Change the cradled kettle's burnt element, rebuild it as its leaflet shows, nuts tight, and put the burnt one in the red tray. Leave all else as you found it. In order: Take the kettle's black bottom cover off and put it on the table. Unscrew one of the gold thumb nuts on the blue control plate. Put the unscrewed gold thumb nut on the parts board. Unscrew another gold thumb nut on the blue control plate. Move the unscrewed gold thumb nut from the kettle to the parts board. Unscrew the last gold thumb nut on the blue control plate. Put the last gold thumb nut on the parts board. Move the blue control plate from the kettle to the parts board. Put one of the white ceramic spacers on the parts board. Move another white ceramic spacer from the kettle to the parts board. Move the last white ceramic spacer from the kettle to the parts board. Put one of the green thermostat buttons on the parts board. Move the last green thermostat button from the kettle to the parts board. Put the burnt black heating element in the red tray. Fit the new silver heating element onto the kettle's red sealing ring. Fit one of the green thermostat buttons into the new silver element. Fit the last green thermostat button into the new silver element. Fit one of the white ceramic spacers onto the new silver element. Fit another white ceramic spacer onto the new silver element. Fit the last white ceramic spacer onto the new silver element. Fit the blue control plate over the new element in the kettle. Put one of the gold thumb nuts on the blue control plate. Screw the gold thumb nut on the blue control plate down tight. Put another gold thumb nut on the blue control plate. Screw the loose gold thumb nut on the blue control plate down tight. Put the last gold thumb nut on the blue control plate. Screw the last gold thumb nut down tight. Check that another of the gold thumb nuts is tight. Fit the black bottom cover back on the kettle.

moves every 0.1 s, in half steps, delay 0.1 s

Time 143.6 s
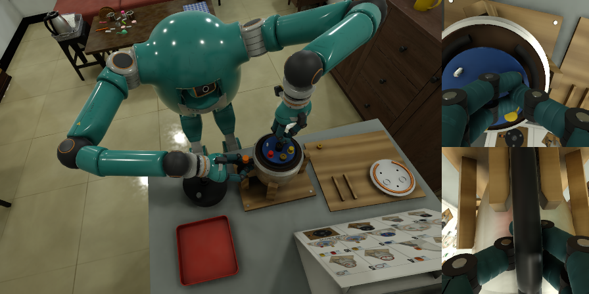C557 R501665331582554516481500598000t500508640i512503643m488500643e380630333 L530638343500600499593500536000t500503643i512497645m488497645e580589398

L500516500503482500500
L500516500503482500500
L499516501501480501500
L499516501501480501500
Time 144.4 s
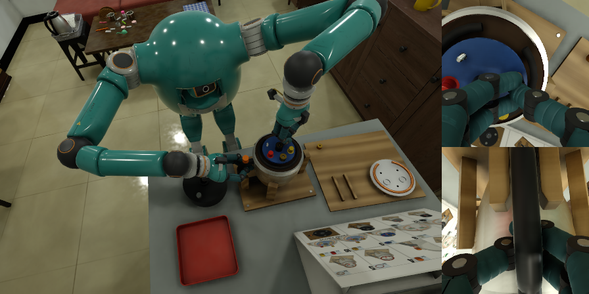C557 R501665331582554516481500598000t500508640i512503643m488500643e380630333 L530638343501600499580500560000t500504643i512497645m488497645e577580401

L499508501501484501500e473448518
L499494501e490480510
L499488501
hold
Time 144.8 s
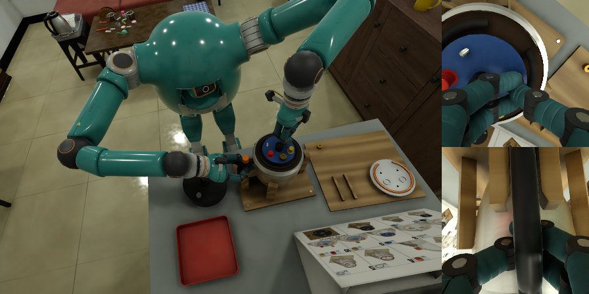C557 R501665331582554516481500598000t500508640i512503643m488501643e380630333 L530638343500600500574500567000t500504644i512497645m488497645e573573404

hold
hold
L497496500500550500500e514528489
L497492500500598500500
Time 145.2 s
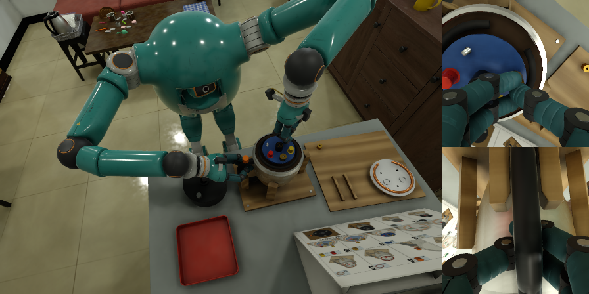C557 R501665331582554516481500598000t500508640i512503643m488500643e380630333 L530637343500600500577500563000t500504644i512497645m488497645e575575403

L500496500500616500500
L499496499499618501500
L497500500500618500500
L499502499500618500500
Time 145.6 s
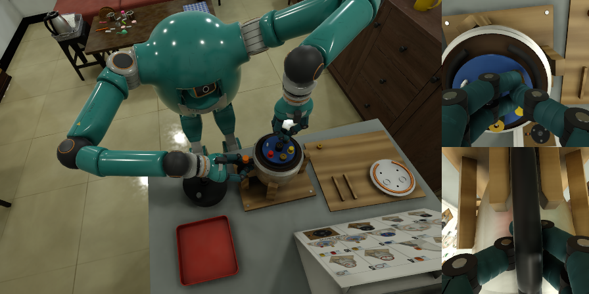C557 R501665331582554516481500598000t500508640i512503643m488500643e380630333 L530636343500600499598500482000t500504644i512497645m488497645e577580401

L499502499501618501500
L500500500501618501500e506510497
L499500501499618501500
L497500500499620501500
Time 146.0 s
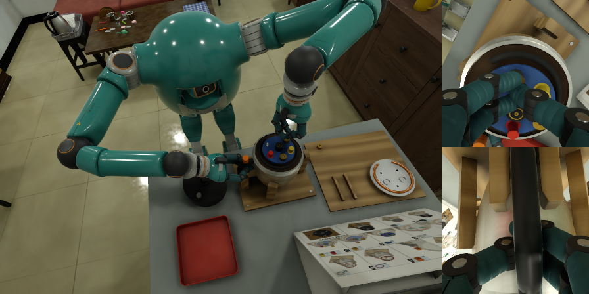C557 R501665331582555516481500598000t500508640i512503643m488501643e380630333 L530636343500600499548500413000t500504644i512497645m488497645e579583400

L500502500500620500500e501512493
L499500499500620500500
L497498500501618501500e501506496
L500500500501618501500e499500499
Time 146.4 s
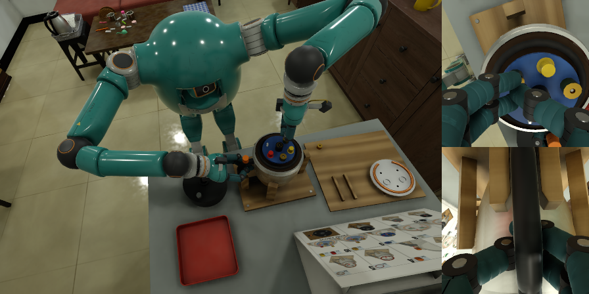C557 R501665331582554516481500598000t500508640i512503643m488500643e380630333 L530636343499600499462499407000t500504644i512497645m488497645e579586399

L500500500500618500500
L500500500500618500500
L499500499500620500500e503510494
L497500500501620501500
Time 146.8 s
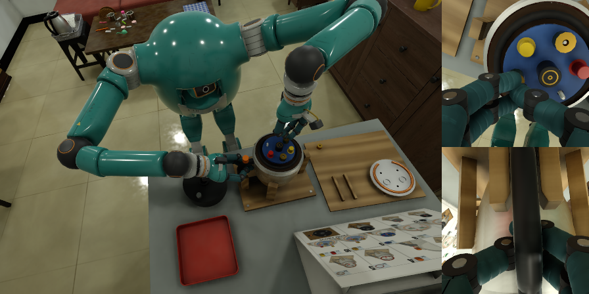C557 R501665331582554516481500598000t500508640i512503643m488500643e380630333 L530636343500600500408500460000t500504644i512497645m488497645e579587399

L497500500501618501500
L500502500500618503500e503510497
L500500500499618501500
L497498500500618500500
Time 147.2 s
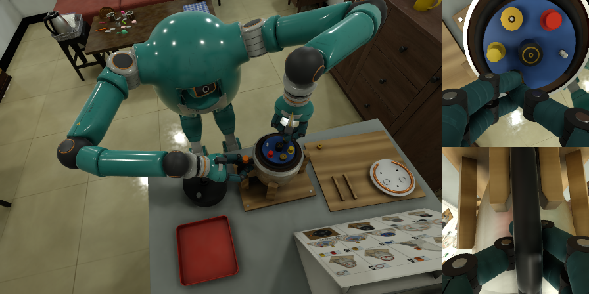C557 R501665331582554516481500598000t500508640i512503643m488500643e380630333 L530636343500600500417499556000t500504644i512497645m488497645e580590397

L497500500500620500500e503512494
L499500499501620501500
L500500500501618501500e501508496
L500500500500610500500
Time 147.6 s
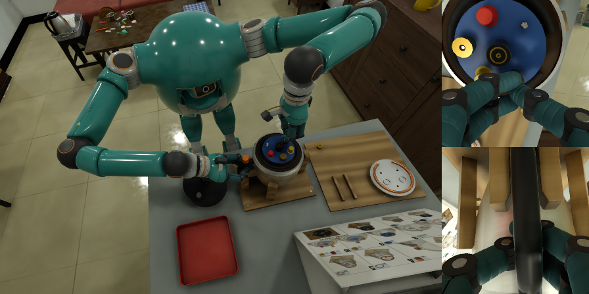C557 R501665331582554516481500598000t500508640i512503643m488500643e380630333 L530636343500600500492500600000t500504644i512497645m488497645e580592396

L497502500500580500500
L497504500500546500500
L499504499500528500500
L500502500500524500500
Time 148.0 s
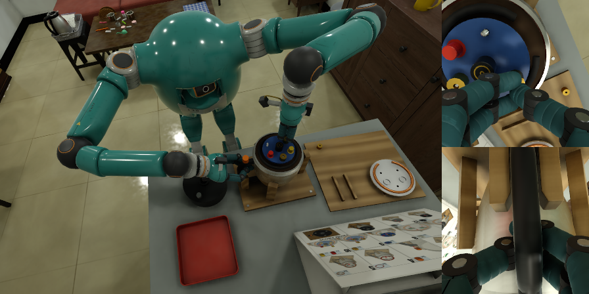C557 R501665331582554516481500598000t500508640i512503643m488501643e380630333 L530636343501600500543500590000t500504644i512497645m488497645e581594395

L499502501500526500500
L497504500500526500500
L499504499500524500500
L499502499500524500500
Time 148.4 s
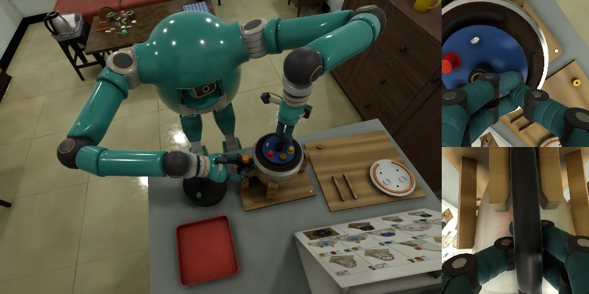C557 R501665331582554516481500598000t500508640i512503643m488500643e380630333 L530637343501600500557500582000t500504644i512497645m488497645e581594395

L497502500500526500500e502542479
L499508501500518500500e506558477
L503516500e504534490
L500514500501466499500e503496506
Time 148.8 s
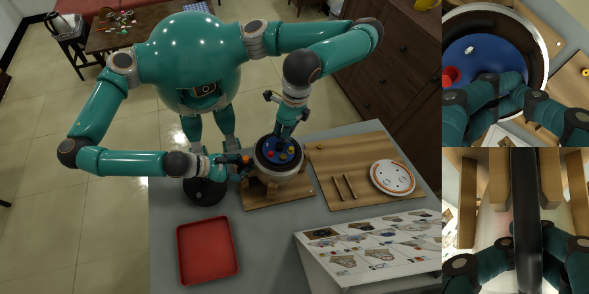C557 R501665331582554516481500598000t500508640i512503643m488501643e380630333 L530638343500600500571500571000t500504644i512497645m488497645e582602392

L497514500501416499500e501488507
L499516499501388499500e501494504
L499516499500380500500e500490506
L497516500500380500500
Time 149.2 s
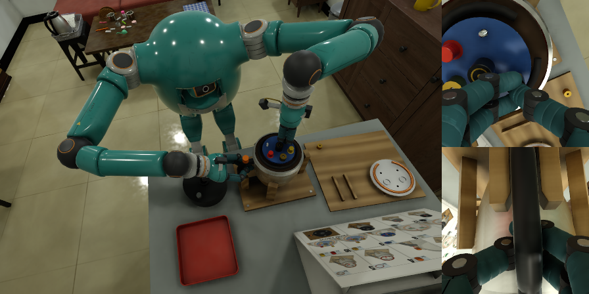C557 R501665331582554516481500598000t500508640i512503643m488500643e380630333 L530638343500600500516500599000t500503644i512497645m488497645e582599394

L497516500501380499500
L499516499501378499500
L499516499501378499500e500490506
L497516500500380500500
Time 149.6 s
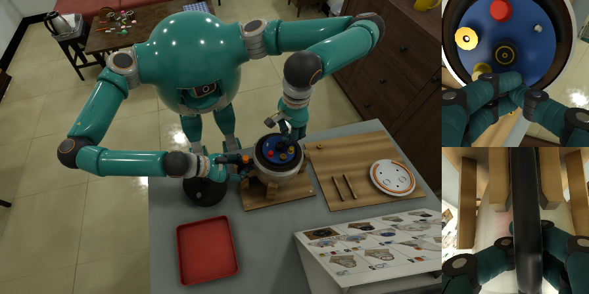C557 R501665331582554516481500598000t500508640i512503643m488500643e380630333 L530638343500600500433500575000t500503643i512497645m488496645e582597395

L499516499500380500500
L499516499501380499500
L499516499501378499500e499490504
L499516499501378499500e500486508
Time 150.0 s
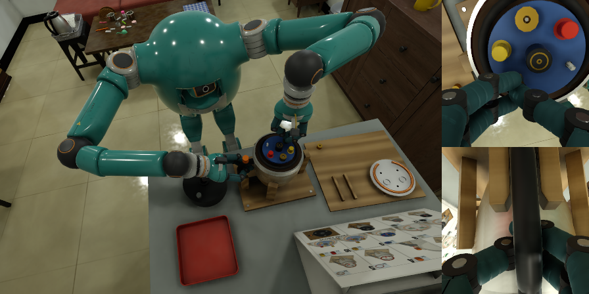C557 R501665331582554516481500598000t500508640i512503643m488500643e380630333 L530638343500600500400500496000t500503643i512497645m488496645e581595396

L499516499501380499500
L499516499501380499500
L499516499501378499500
L500516500500378500500
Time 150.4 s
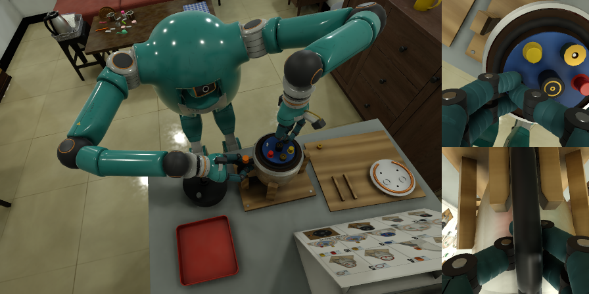C557 R501665331582554516481500598000t500508640i512503643m488500643e380630333 L530638343500600499432499427000t500503643i512497645m488496645e581593396

L499516501500380500500e499488507
L497516500501380499500e497486506
L497516500503378500500e497490503
L499516499503378500500e499494501
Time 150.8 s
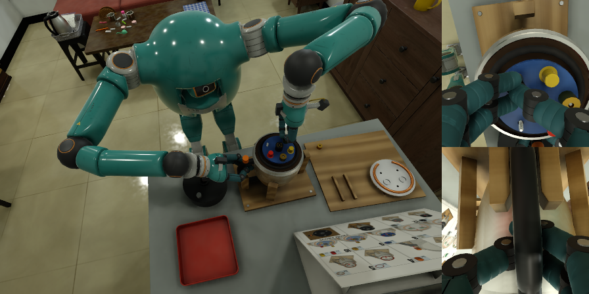C557 R501665331582554516481500598000t500508640i512503643m488500643e380630333 L530638343500600499513499401000t500503643i512497645m488496645e581591398

L499516499501380499500e499494501
L500516500501380499500e497492503
L500516500501380499500e497492503
L500516500501378499500e497494500
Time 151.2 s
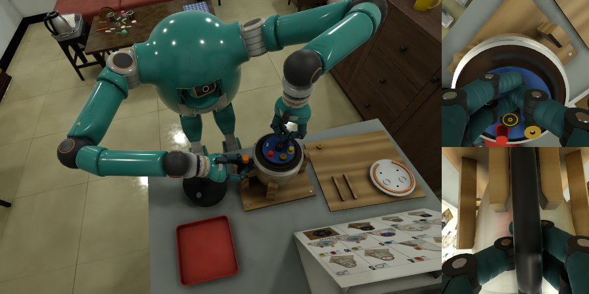C557 R501665331582554516481500598000t500508640i512503643m488500643e380630333 L530638343500600498591499458000t500503643i512497645m488496645e580588399

L499516501503380500500e496494499
L499516501503408500500e497494500
L499516501503446500500
L499516501501468501500
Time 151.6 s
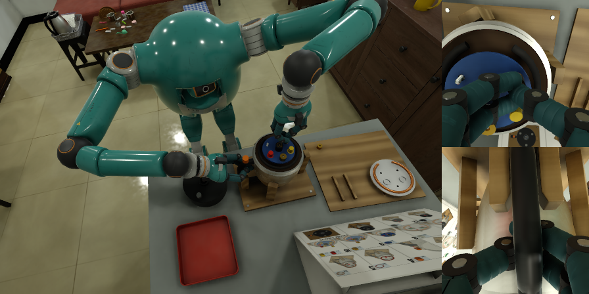C557 R501665331582554516481500598000t500508640i512503643m488500643e380630333 L530638343501600499595500530000t500503643i512497645m488497645e579586399

L499516501500476500500
L499516501501476499500
L499516501503476500500
L499516501503476500500
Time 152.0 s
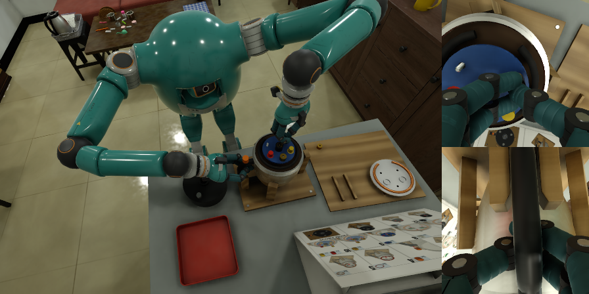C557 R501665331582554516481500598000t500508640i512503643m488500643e380630333 L530638343501600499589500545000t500503643i512497645m488497645e579586399

L497518500503478500500e497492503
L497518500503478500500e486466511
L496518501501478501500e473440521
L497516503501478501500e464430524
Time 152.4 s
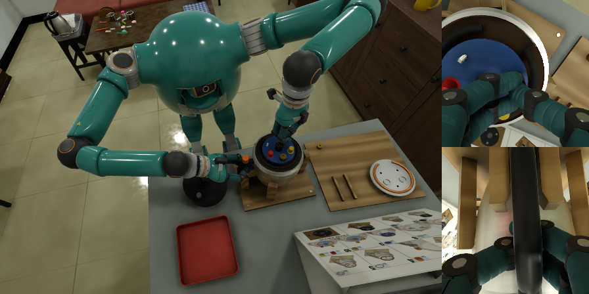C557 R501665331582554516481500598000t500508640i512503643m488500643e380630333 L530638343501600500580500560000t500503643i512498645m488497645e576578402

L499502501501484501500e477456517
L499490501
L500488500
hold
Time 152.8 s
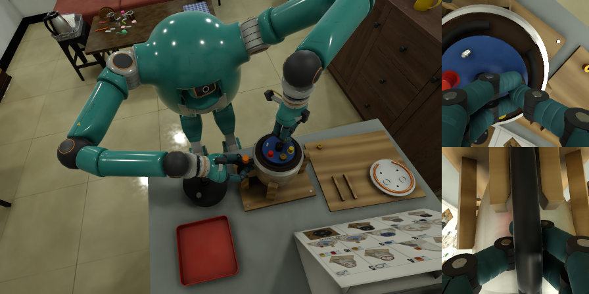C557 R501665331582554516481500598000t500508640i512503643m488500643e380630333 L530637343500600500574500567000t500503644i512497645m488497645e573572404

hold
hold
L499496499500548500500e519532487
L499492499500598500500
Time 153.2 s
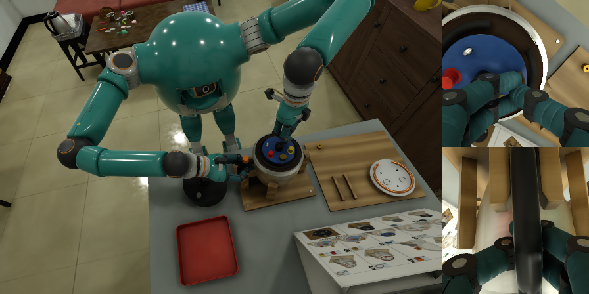C557 R501665331582554516481500598000t500508640i512503643m488500643e380630333 L530636343500600500577500564000t500503644i512497645m488497645e574575403

L501496499500618500500
L499498501500618500500
L499500501501618501500
L499500499501618501500
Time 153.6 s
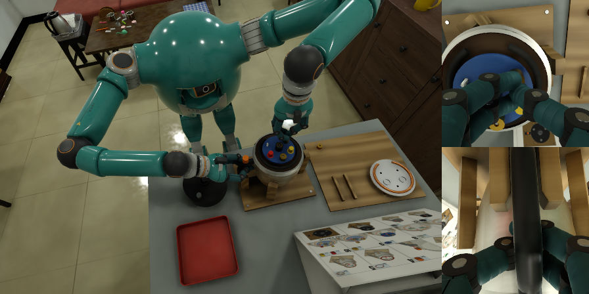C557 R501665331582554516481500598000t500508640i512503643m488500643e380630333 L530635343500600500598499482000t500503644i512497645m488497645e577580401

L499500499501618501500
L499500501500618500500e504510499
L499502501499618501500
L497500500500618503500
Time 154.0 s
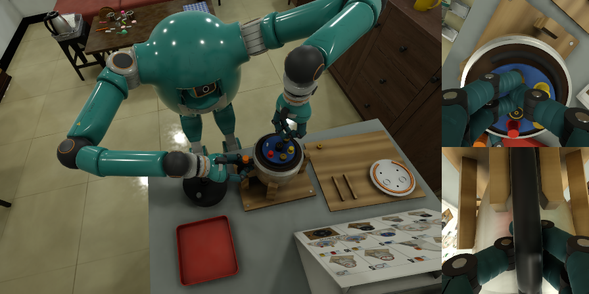C557 R501665331582554516481500598000t500508640i512503643m488500643e380630333 L530635343500600500558500418000t500503644i512497645m488497645e578582400

L499500499501620501500e503508494
L499500499500620500500
L499500499500618500500
L500502500500618500500e501504499
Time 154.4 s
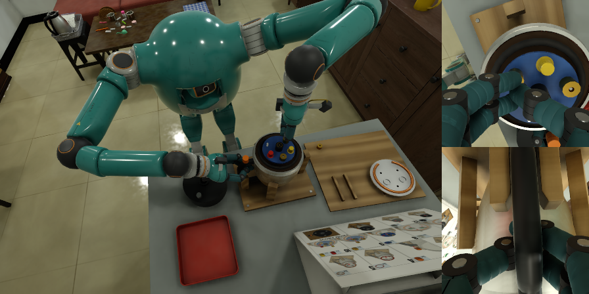C557 R501665331582554516481500598000t500508640i512503643m488500643e380630333 L530635343500600500473500404000t500503644i512497645m488497645e579585399

L500500500501620501500
L499498501501620501500
L497500500500618503500e503510497
L497500500499618501500
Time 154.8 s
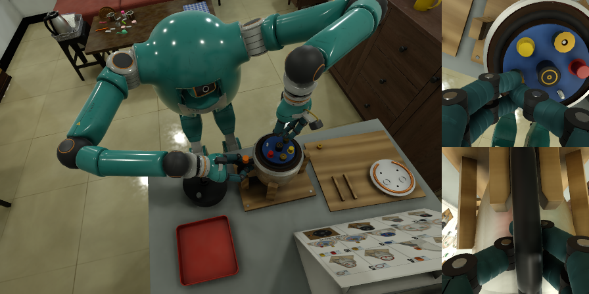C557 R501665331582554516481500598000t500508640i512503643m488500643e380630333 L530635343500600501404500471000t500503644i512497645m488497645e579587398

L500500500500618500500
L500500500500618500500e503508497
L499500499501618501500
L497500500501618501500
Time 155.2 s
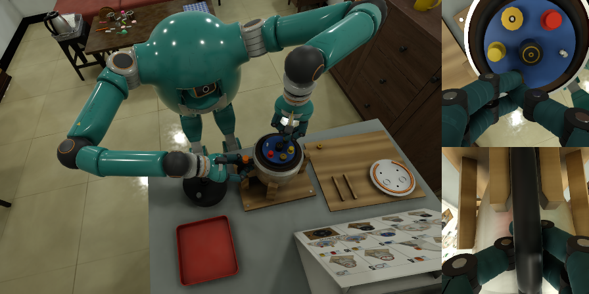C557 R501665331582555516481500598000t500508640i512503643m488500643e380630333 L530636343500600500411500547000t500503644i512497645m488497645e580589398

L499500499501618501500e501508496
L500500500499620501500
L499500501499620501500
L499500501500612500500
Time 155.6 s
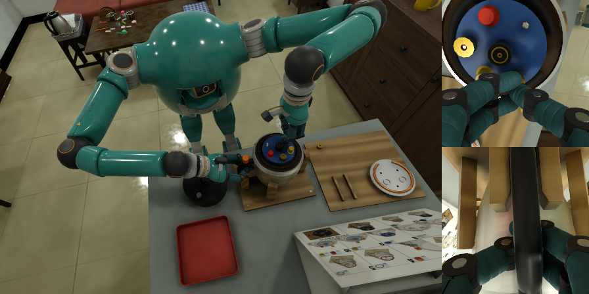C557 R501665331582554516481500598000t500508640i512503643m488500643e380630333 L530635343500600500481500598000t500503644i512497645m488497645e580591397

L499500499500580500500
L499502499500544500500e499500499
L499504499501528499500
L497504500500524500500
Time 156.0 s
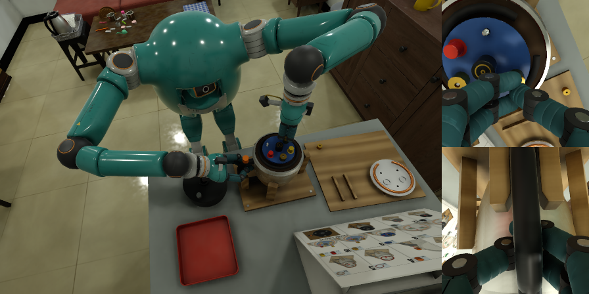C557 R501665331582554516481500598000t500508640i512503643m488500643e380630333 L530636343500600500543500590000t500503644i512497645m488497645e581593396

L497504500501522501500
L500502500501524501500
L500502500500524500500
L499502501500524500500
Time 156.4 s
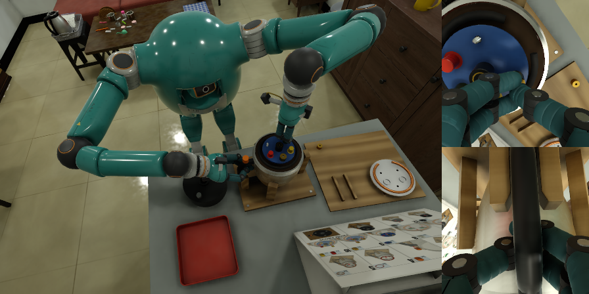C557 R501665331582554516481500598000t500508640i512503643m488500643e380630333 L530637343500600500558500581000t500503644i512497645m488497645e581594395

L497504500500526500500e504536484
L499506499500520500500e506560475
L501514499
L500514500499480499500
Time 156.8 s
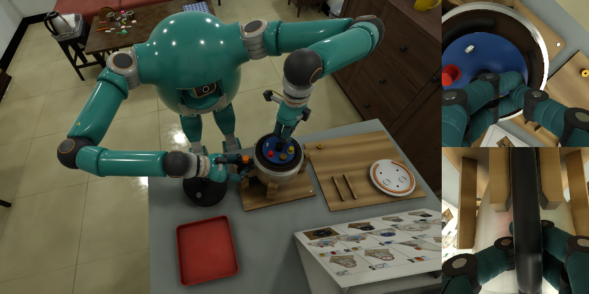C557 R501665331582554516481500598000t500508640i512503643m488500643e380630333 L530638343500600500570500571000t500503644i512497645m488497645e582602392

L499514501500432497500e500488506
L497516500501394499500
L497516500501382501500
L497516500500380500500
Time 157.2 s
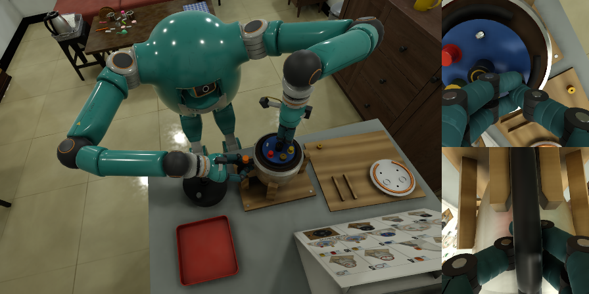C557 R501665331582554516481500598000t500508640i512503643m488500643e380630333 L530638343501600499534500594000t500503644i512497645m488497645e582600393

L497516500501378499500e500490506
L497516500501378499500e500490506
L497516500501380499500t500495498i500504499m500504499e500490506
L497516500500380500500t500499500i500501500m500501500
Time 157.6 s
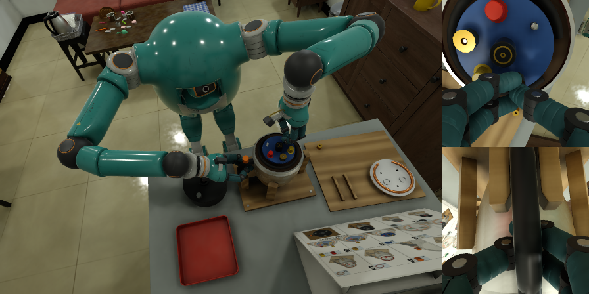C557 R501665331582554516481500598000t500508640i512503643m488500643e380630333 L530638343500600500439500579000t500503643i512497645m488497645e582597395

L496516499500378500500
L496516499501380499500
L497516497501380499500t500498499m500502499e499490504
L497516497501380499500t500497499i500503499m500503499e500490506
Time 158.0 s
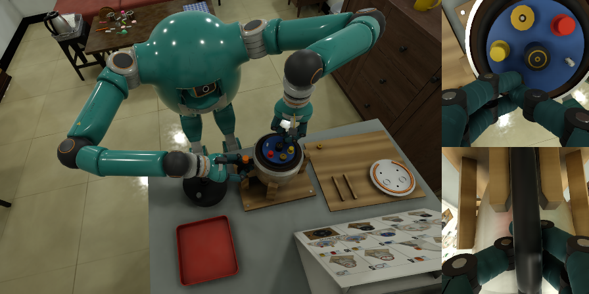C557 R501665331582554516481500598000t500508640i512503643m488500643e380630333 L530638343500600500401500513000t500503643i512497645m488496645e582596395

L499516499500378500500t500496499m500504499e500492506
L499516499500378500500i500504499m500505499e500492506
L499516499501380499500t500495498i500505499e499490504
L499516499501380499500t500494497i500506498m500506498
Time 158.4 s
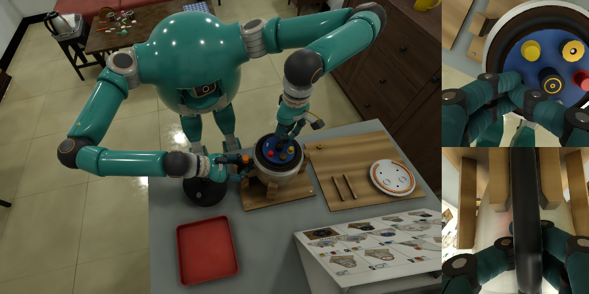C557 R501665331582554516481500598000t500508640i512503643m488500643e380630333 L530638343500600499428499431000t500503643i512496645m488496645e581593397

L499516499501378499500
L499516499501380499500
L499516499500380500500
L499516499500378500500e499492504
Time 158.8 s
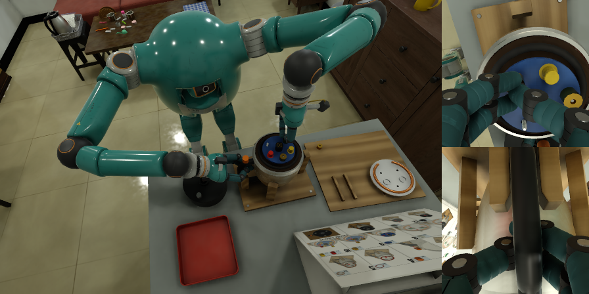C557 R501665331582554516481500598000t500508640i512503643m488500643e380630333 L530638343500600499518499402000t500503643i512497645m488496645e581591397

L499516499501380499500e497486506
L499516499501380499500
L499516499501378499500
L500516500503378500500
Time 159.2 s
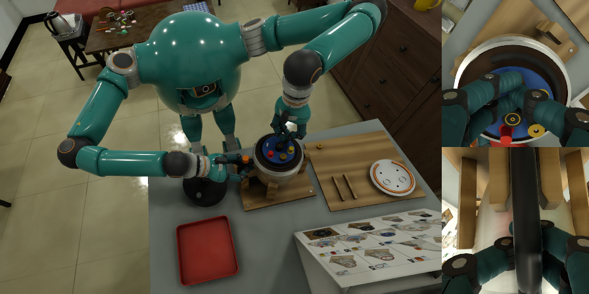C557 R501665331582554516481500598000t500508640i512503643m488500643e380630333 L530638343500600499588499452000t500503643i512497645m488496645e580588398

L500516500503380500500e497492503
L500516500501398499500e497488506
L499516501501434499500
L499516501501464501500
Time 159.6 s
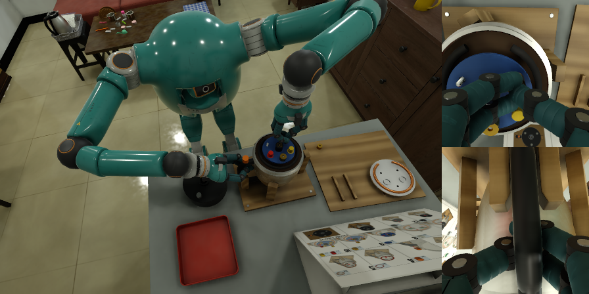C557 R501665331582554516481500598000t500508640i512503643m488500643e380630333 L530638343500600499597500523000t500503643i512498645m488496645e579586399

L499516501501476501500
L499516501503478500500
L499516501503478500500
L499516501501476499500
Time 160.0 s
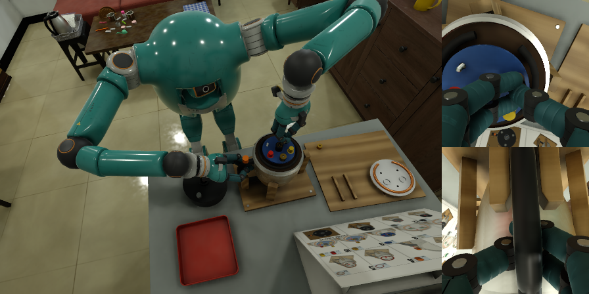C557 R501665331582554516481500598000t500508640i512503643m488500643e380630333 L530638343500600499589500545000t500503643i512498645m488497645e579586399

L499516501501476499500
L497516500503478500500e493484504
L496518501503478500500e481454515
L496518501501478501500e469432522
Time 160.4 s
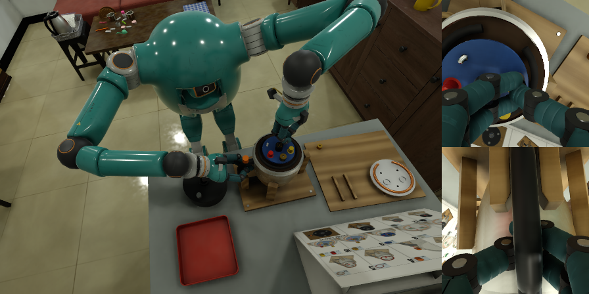C557 R501665331582554516481500598000t500508640i512503643m488500643e380630333 L530638343501600499582500557000t500503643i512498645m488497645e578584400

L499510501501482501500e469438522
L499496501501488501500e484470513
L499488501
hold
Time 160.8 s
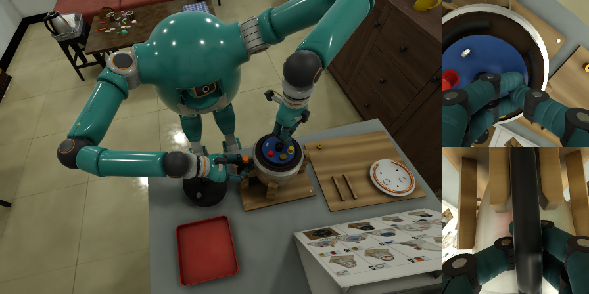C557 R501665331582554516481500598000t500508640i512503643m488500643e380630333 L530637343500600500574500567000t500503644i512498645m488497645e573573404

hold
L499498501
hold
L500498500500522500500e510518493
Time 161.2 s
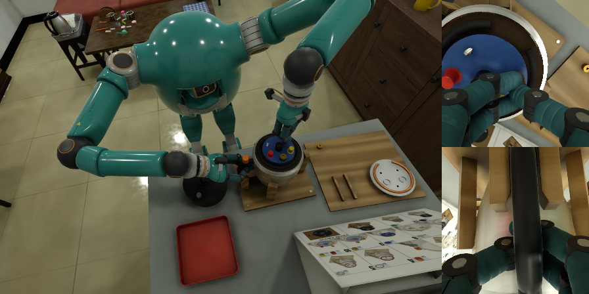C557 R501665331582554516481500598000t500508640i512503643m488500643e380630333 L530636343500600500574500567000t500503644i512497645m488497645e573573404

L499494499500570500500e520538486
L500494500500604500500
Rt500524480 L500496500500616500500
L497498500500618500500
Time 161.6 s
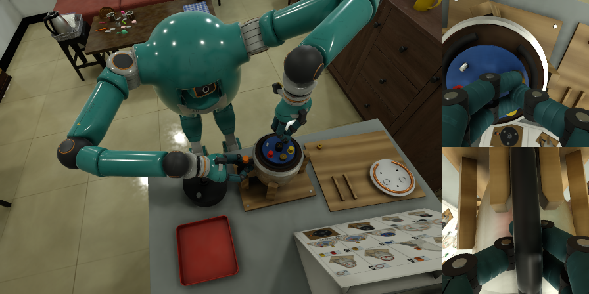C557 R501665331582554516481500598000t500508640i512503643m488500643e380630333 L530635343500600500596500528000t500503644i512497645m488497645e576578402

L497500500501620501500
L500500500501620501500e506510497
L500500500500618503500
L499500499499618501500
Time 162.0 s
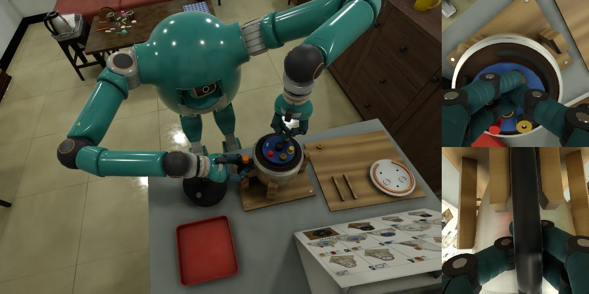C557 R501665331582555516481500598000t500508640i512503643m488501643e380630333 L530635343500600500576500435000t500503644i512497645m488497645e578582401

L499500499500618500500
L499500501500620500500e501508496
L499500501500620500500
L499500501500618500500
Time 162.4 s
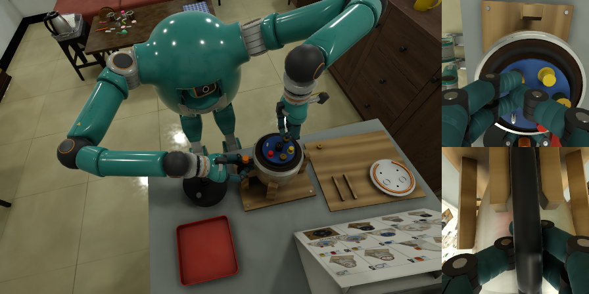C557 R501665331582554516481500598000t500508640i512503643m488501643e380630333 L530635343500600500508500400000t500503644i512497645m488497645e579584400

L499502499501618501500e503506497
L499500499501618501500
L499498499500618500500e499502496
L500500500500618500500
